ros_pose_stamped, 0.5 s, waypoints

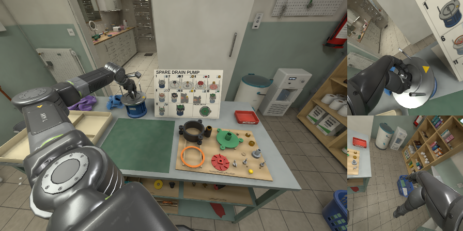R 375 -332 449, 0 0 -100, 100 0 0, 96, tips 15 -12 123, 21 106 124, 4 106 125, -13 107 122, -28 104 102. L 363 737 140, 1 0 -100, -71 -70 -1, 26, tips 14 -27 124, 23 -67 125, 6 -68 125, -10 -43 55, -22 -42 51. Base. Head 45 40. Camera 62 62 565, 53 54 -66, 71 -71 -2
right_pose: {position: {x: 0.3754, y: -0.3319, z: 0.4487}, orientation: {x: 0.707, y: 0.707, z: 0.001, w: 0.000}}
right_gripper: {position: 0.0960}
right_thumb: {thumb_x: 0.0149, thumb_y: -0.0119, thumb_z: 0.1231}
right_index: {index_x: 0.0211, index_y: 0.1056, index_z: 0.1242}
right_middle: {middle_x: 0.0039, middle_y: 0.1063, middle_z: 0.1253}
right_ring: {ring_x: -0.0125, ring_y: 0.1067, ring_z: 0.1216}
right_little: {little_x: -0.0282, little_y: 0.1044, little_z: 0.1022}
left_pose: {position: {x: 0.3633, y: 0.7368, z: 0.1397}, orientation: {x: -0.923, y: 0.385, z: -0.003, w: 0.003}}
left_gripper: {position: 0.0262}
left_thumb: {thumb_x: 0.0144, thumb_y: -0.0265, thumb_z: 0.1240}
left_index: {index_x: 0.0234, index_y: -0.0672, index_z: 0.1251}
left_middle: {middle_x: 0.0057, middle_y: -0.0683, middle_z: 0.1251}
left_ring: {ring_x: -0.0104, ring_y: -0.0434, ring_z: 0.0555}
left_little: {little_x: -0.0220, little_y: -0.0417, little_z: 0.0506}
base: {forward: 0.0000, left: 0.0000, turn_left: 0.000}
head: {pan: 0.787, tilt: 0.699}

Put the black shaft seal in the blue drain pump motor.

right_pose: {position: {x: 0.3755, y: -0.3317, z: 0.4488}, orientation: {x: 0.707, y: 0.707, z: 0.000, w: -0.001}}
left_pose: {position: {x: 0.3632, y: 0.7370, z: 0.1394}, orientation: {x: -0.925, y: 0.381, z: -0.001, w: 0.000}}
left_gripper: {position: 0.0335}
left_thumb: {thumb_x: 0.0143, thumb_y: -0.0220, thumb_z: 0.1242}
left_index: {index_x: 0.0233, index_y: -0.0713, index_z: 0.1253}
left_middle: {middle_x: 0.0057, middle_y: -0.0721, middle_z: 0.1256}
left_ring: {ring_x: -0.0107, ring_y: -0.0437, ring_z: 0.0552}
left_little: {little_x: -0.0216, little_y: -0.0417, little_z: 0.0506}
base: {forward: -0.0001, left: 0.0001, turn_left: 0.000}
